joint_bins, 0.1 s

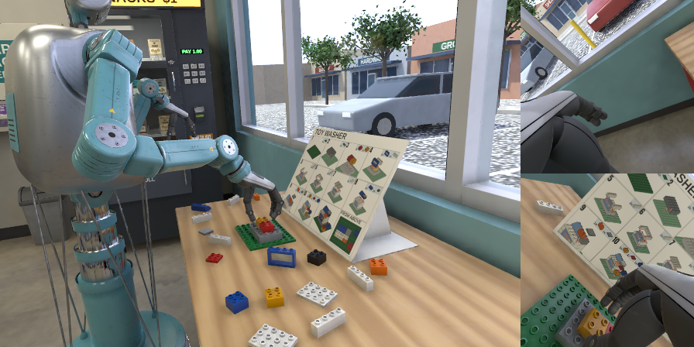R joints -33 39 16 121 18 -53 39, 316 -444 59, 0 0 -100, 92 -38 0, 43, tips 15 18 125, 21 77 126, 4 75 125. L joints 18 -6 -27 137 -18 -115 15, 396 104 243, 0 0 -100, -100 0 0, 96, tips 15 12 123, 21 -106 124, 4 -106 125. Torso joints 319. Base. Camera -250 -1079 385, 65 72 -24, 73 -68 -7

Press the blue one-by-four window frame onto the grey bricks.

126 129 132 133 131 124 129 112 128 128 128 128 128 128 128 128 128 128 128 128 128 128 128 128 255 128 128 128 128 128 128 128 128 128 128 128 128 128
